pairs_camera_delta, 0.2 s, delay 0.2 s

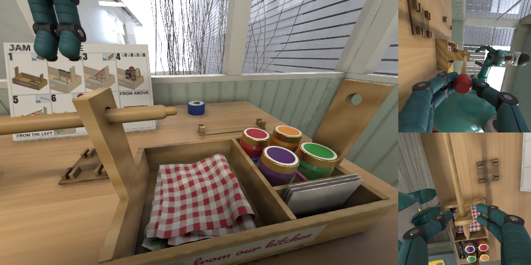R -143 -76 107, 0 87 50, -7 -50 87, 43, tips 0 -31 146, 12 30 147, -12 30 146. L -390 17 90, 98 -9 15, 0 -87 -50, 20, tips 0 18 145, 12 -20 146, -12 -19 146. Base. Head -10 30. Camera 229, 0 -87 -50

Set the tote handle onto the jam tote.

R: position x=+3 y=-4 z=+2 rotation rx=+0.0 ry=+1.0 rz=+0.5 grip=-1 thumb thumb_x=+0 thumb_y=+0 thumb_z=+0 index index_x=+0 index_y=+0 index_z=+0 middle middle_x=+0 middle_y=+0 middle_z=+0 | L: position x=+1 y=-1 z=+0 rotation rx=+0.0 ry=+0.1 rz=-0.1 grip=-15 thumb thumb_x=+0 thumb_y=-29 thumb_z=-15 index index_x=+0 index_y=+25 index_z=-10 middle middle_x=+0 middle_y=+24 middle_z=-10 | base forward=+0 left=+0 turn_left=+0.0 | head pan=-0.1 tilt=+0.0
